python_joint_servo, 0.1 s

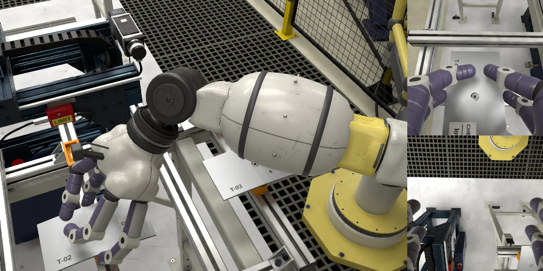R joints 132 10 -91 78 -51 103 126, 576 11 237, 0 0 -100, -59 81 0, 202, tips 29 -117 235, 29 116 235, -29 116 235, -29 -116 235. L joints -40 123 42 77 -94 65 -41, 881 845 81, 51 35 -79, 56 -83 0, 13, tips 29 27 230, 29 -12 226, -29 -69 234, -29 68 234. Torso joints 431. Camera 578 1228 783, 12 -68 -72, -98 -18 1
right.servo_j([2.302, 0.180, -1.593, 1.365, -0.894, 1.803, 2.199])
right.gripper.move(0.202)
right.move_thumb(0.029, -0.117, 0.235)
right.move_index(0.029, 0.116, 0.235)
right.move_middle(-0.029, 0.116, 0.235)
right.move_ring(-0.029, -0.116, 0.235)
left.servo_j([-0.700, 2.141, 0.736, 1.341, -1.634, 1.134, -0.710])
left.gripper.move(0.013)
left.move_thumb(0.029, 0.027, 0.230)
left.move_index(0.029, -0.012, 0.226)
left.move_middle(-0.029, -0.069, 0.234)
left.move_ring(-0.029, 0.068, 0.234)
torso.move(0.431)

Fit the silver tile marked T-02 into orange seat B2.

right.servo_j([2.302, 0.181, -1.593, 1.366, -0.894, 1.802, 2.200])
left.servo_j([-0.693, 2.143, 0.736, 1.339, -1.630, 1.141, -0.715])
left.move_thumb(0.029, 0.027, 0.229)
left.move_index(0.029, -0.011, 0.226)
left.move_middle(-0.029, -0.040, 0.231)
left.move_ring(-0.029, 0.038, 0.231)
